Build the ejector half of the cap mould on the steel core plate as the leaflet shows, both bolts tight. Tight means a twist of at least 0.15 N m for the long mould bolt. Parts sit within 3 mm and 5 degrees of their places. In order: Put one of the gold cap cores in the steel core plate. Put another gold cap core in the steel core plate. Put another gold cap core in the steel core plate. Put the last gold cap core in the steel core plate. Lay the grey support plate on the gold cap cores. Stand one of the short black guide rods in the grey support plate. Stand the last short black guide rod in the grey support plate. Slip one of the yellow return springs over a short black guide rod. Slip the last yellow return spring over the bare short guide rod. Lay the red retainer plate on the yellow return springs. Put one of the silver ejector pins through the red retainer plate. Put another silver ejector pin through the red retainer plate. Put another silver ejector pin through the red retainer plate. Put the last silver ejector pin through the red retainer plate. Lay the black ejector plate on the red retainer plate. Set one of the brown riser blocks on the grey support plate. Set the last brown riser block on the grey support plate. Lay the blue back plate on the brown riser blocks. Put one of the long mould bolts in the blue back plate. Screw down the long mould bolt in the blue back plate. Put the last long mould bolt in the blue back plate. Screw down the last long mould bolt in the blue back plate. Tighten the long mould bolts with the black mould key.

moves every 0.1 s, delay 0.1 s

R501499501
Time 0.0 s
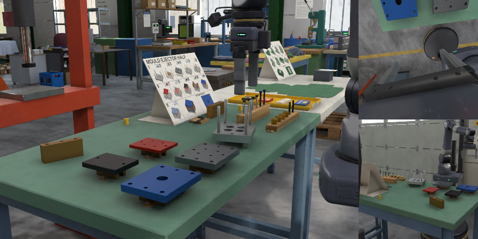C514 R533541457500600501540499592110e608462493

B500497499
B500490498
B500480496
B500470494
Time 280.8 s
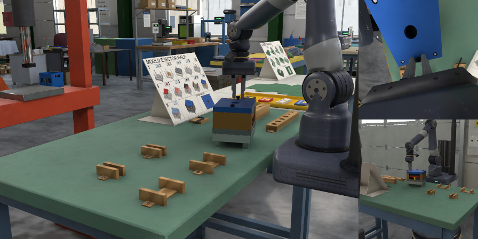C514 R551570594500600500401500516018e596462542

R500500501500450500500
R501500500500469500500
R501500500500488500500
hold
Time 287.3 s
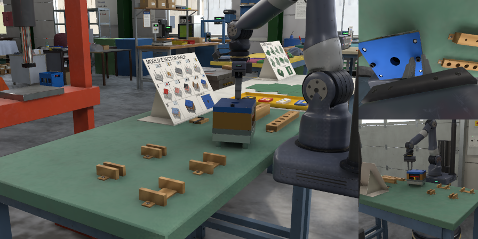C514 R551570594500600499507501600018e596462542

R501499500501448500500
R500499500500449500500
R500500500500448500500
R500500500500448500500
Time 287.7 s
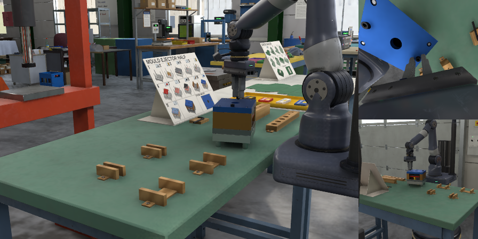C514 R551570594500600500435500576018e596462542

R501500500500448500500
R501500500500448500500
R500500500500448501500
R500499500500448501500
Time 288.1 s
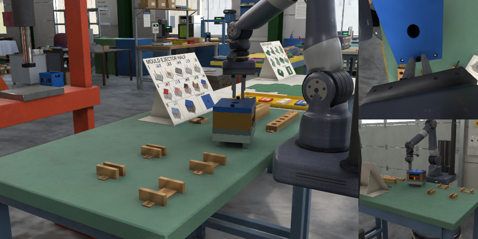C514 R551570594501600500400501507018e596462542

R501499501500452500500
R501500500500470500500
R500500500
hold
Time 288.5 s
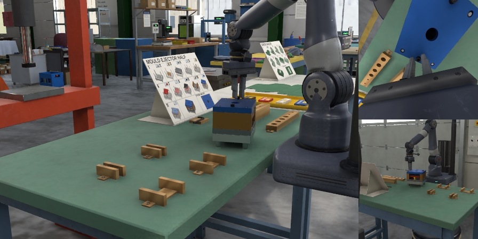C514 R551570594500600499412500453018e596462542

R500500500500500500481
hold
hold
hold
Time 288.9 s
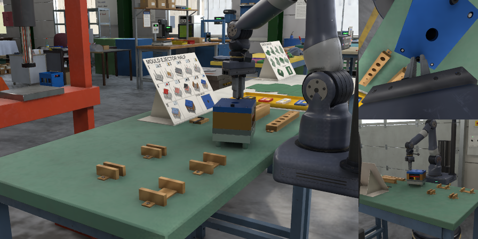C514 R551570594500600500412500453012e595462542

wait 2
R501500500500522500500
R501500500500544500500
R501500500500551500500
R501500500500551500500
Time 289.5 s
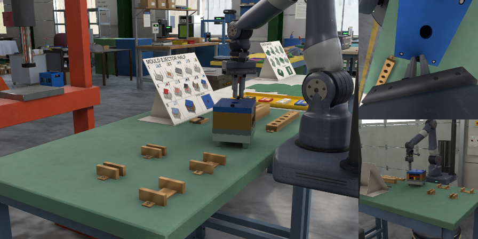C514 R551570594500600500401500483012e596462542

R501500500500553499500
R501500500500552499500
R500500500500552500500
R500500500500552500500
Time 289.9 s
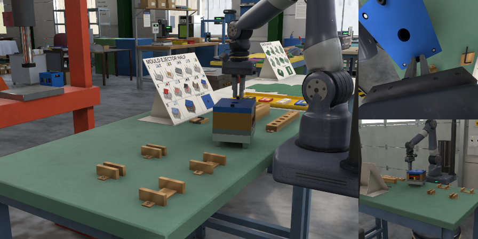C514 R551570594500600500418500557012e596462541

R500500500500553500500
R500500500499552500500
R500500500499552500500
R500500500500552500500
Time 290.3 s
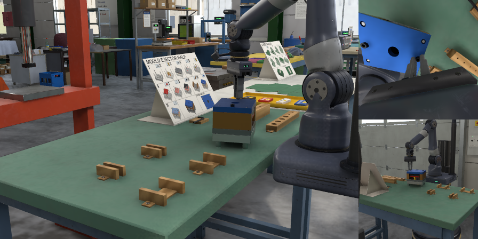C514 R551570594500600500482500598012e596462542

R500500500500552500500
R500500501500552500500
R500500501500552500500
R500500501500552500500
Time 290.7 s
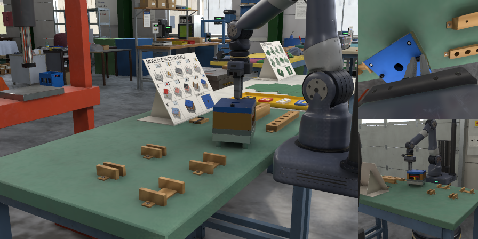C514 R551570594500600500556500583012e596462542

R500500501500552500500
R500500501500553500500
R501500501500552500500
R501500501500553500500
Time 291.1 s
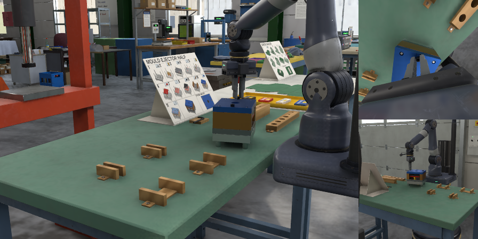C514 R551570594500600500598500519012e596462542

R501500501500552500500
R501500501500553500500
R501500501500552500500
R501500501500552500500
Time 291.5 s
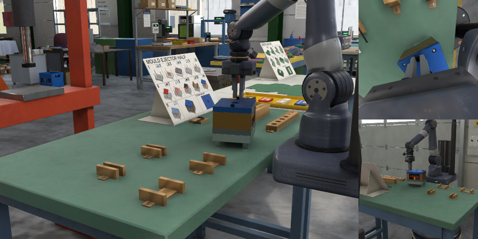C514 R551570594500600500583500444012e596462542

R501500501500553500500
R501500501500553500500
R501500500500552500500
R501500500500551499500
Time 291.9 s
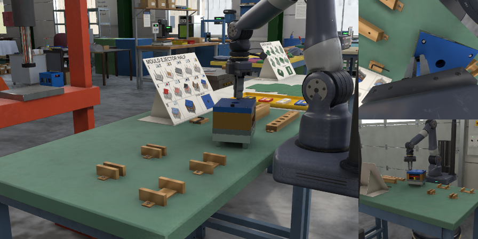C514 R551570594500600500518500402012e596462542

R501500500499552499500
R501500500499549500514
R501500500500531500506
R501500500500511500500
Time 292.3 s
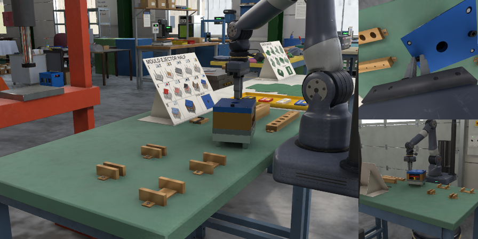C514 R551570594500600500446500416012e595462542

hold
R500499500500496500500
R500499500500478500500
R500500500500459500500
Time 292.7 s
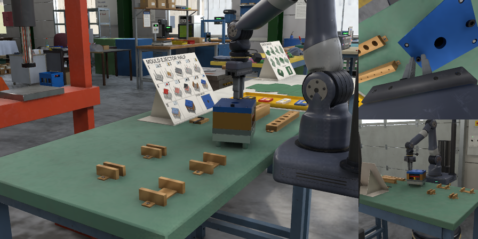C514 R551570594500600500440500420018e596462542

R501500501500449500500
R501500501500447500500
R500500500500449500500
R500500500500448501500
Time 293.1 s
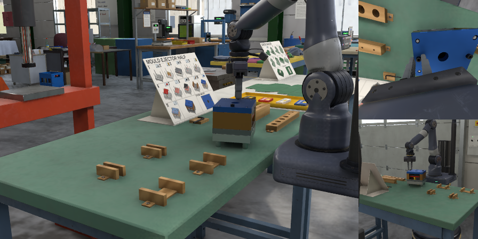C514 R551570595501600500504500400018e595462542

R500499500500448501500
R501499500500447500500
R501500500500448500500
R500500500500448500500
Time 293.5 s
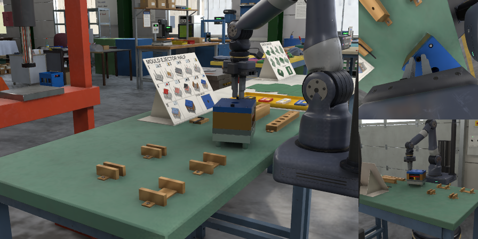C514 R551570595500600500573500432018e596462542

R500500500500447500500
R500499500500448500500
R501499500500447500500
R501500500500448500500
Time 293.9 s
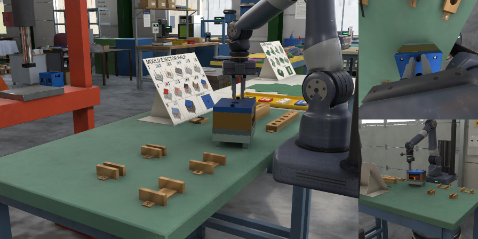C514 R551570595500600500600500504018e595462542

R500500500500447500500
R500500500500449501500
R501500500500448501500
R501500500500447500500
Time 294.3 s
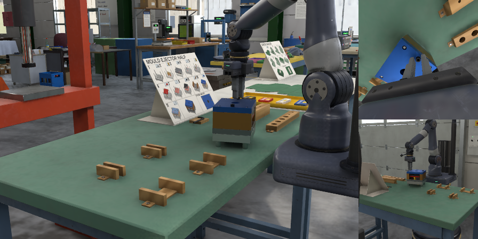C514 R551570595500600500569500572018e596462542

R500499500500448500500
R500499500500449500500
R501500500501447500500
R501500500501447500500
